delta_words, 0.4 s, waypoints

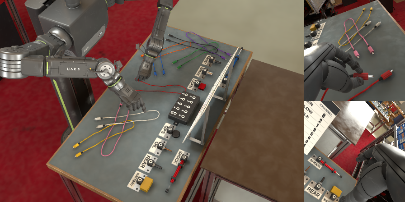R -100 1004 780, 0 100 0, 89 0 -46, 61, tips 13 -11 103, 13 89 104, 5 37 63, -9 34 56, -18 32 50. L -110 1292 1188, -34 94 6, 19 0 98, 0, tips 13 -32 104, 20 -49 106, 5 -37 54, -8 -34 48, -18 -34 43. Base. Camera 1381, -2 78 63, 100 3 0

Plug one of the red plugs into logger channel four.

R right 0 close 1t500500500i501500500m500499500r500500500l500500500 L right 41 up 16 near 34 tipnear 4 cw 7 tipright 17t502483493i496516493m500499499r499499499l500499500 B500500500
